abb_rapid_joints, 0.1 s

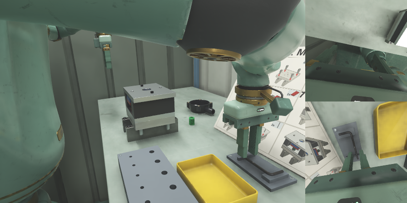R joints 87 26 -95 71 -124 92 -72, 574 -174 44, -1 0 -100, -100 0 1, 20. L joints 41 93 -20 136 141 -119 86, 315 371 232, 0 0 -100, 0 -100 0, 110. Torso joints 305. Base. Camera 265 -479 287, 26 92 -27, 95 -29 -7
T_ROB_R: MoveAbsJ [86.7,26.3,-95.1,70.8,-124.2,92.2,-72.0], vmax, fine, tool0;
T_ROB_R: g_MoveTo 20.1;
T_ROB_L: MoveAbsJ [40.5,92.7,-20.2,135.9,140.6,-119.1,85.8], vmax, fine, tool0;
T_ROB_L: g_MoveTo 110.0;
Set_torso [305.0];
Set_base [0.0,0.0,0.0];

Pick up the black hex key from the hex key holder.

T_ROB_R: MoveAbsJ [85.2,25.7,-95.1,69.4,-124.4,90.6,-71.8], vmax, fine, tool0;
Set_base [0.1,0.2,0.0];
